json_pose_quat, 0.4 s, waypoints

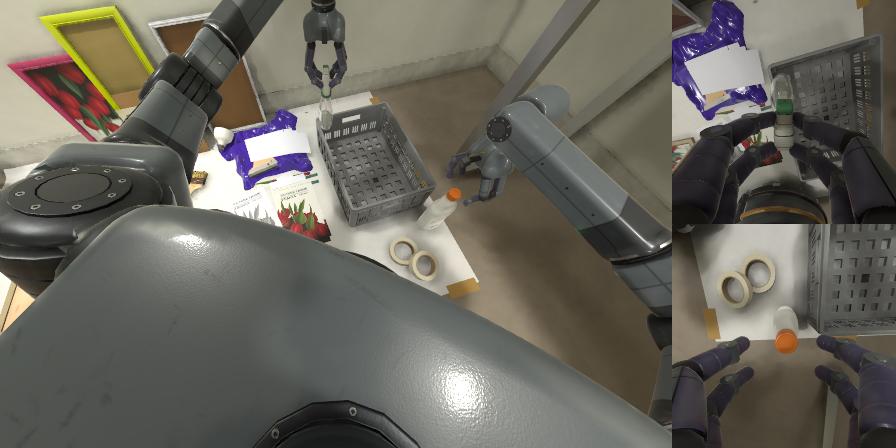R 620 -156 298, 0 0 -100, 72 69 0, 84, tips 22 -52 176, 22 51 176, -22 51 176, -22 -51 176. L 722 375 409, -1 0 -100, 48 -88 0, 13, tips 23 16 175, 22 -17 175, -22 -17 175, -22 17 174. Camera 99 27 879, 36 18 -92, 45 -89 0
{"right": {"position": [0.620, -0.156, 0.298], "rotation": [0.000, -0.391, -0.921, 0.002], "gripper": 0.084, "thumb": [0.022, -0.052, 0.176], "index": [0.022, 0.051, 0.176], "middle": [-0.022, 0.051, 0.176], "ring": [-0.022, -0.051, 0.176]}, "left": {"position": [0.722, 0.375, 0.409], "rotation": [0.000, -0.969, -0.246, 0.006], "gripper": 0.013, "thumb": [0.023, 0.016, 0.175], "index": [0.022, -0.017, 0.175], "middle": [-0.022, -0.017, 0.175], "ring": [-0.022, 0.017, 0.174]}}

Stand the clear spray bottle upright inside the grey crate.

{"left": {"position": [0.768, 0.317, 0.362], "rotation": [0.000, -0.969, -0.246, 0.000], "gripper": 0.000, "thumb": [0.022, -0.013, 0.159], "index": [0.023, 0.026, 0.148], "middle": [-0.021, 0.026, 0.147], "ring": [-0.021, -0.022, 0.153]}}
